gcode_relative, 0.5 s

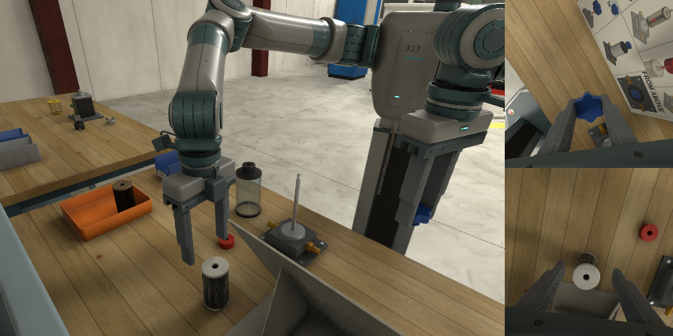R 733 -341 140, 0 0 -100, -98 21 0, 78. L 627 -3 260, 0 0 -100, 79 -62 0, 40. Base. Camera 1091 -75 536, -80 -38 -46, -44 90 2

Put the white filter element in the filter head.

T1 G91 G1 X3.0 Y10.2 Z-11.8 A-0.1 B0.1 C-3.6 S77.9
T2 G91 G1 X0.0 Y0.0 Z0.0 A0.0 B0.0 C0.0 S30.6
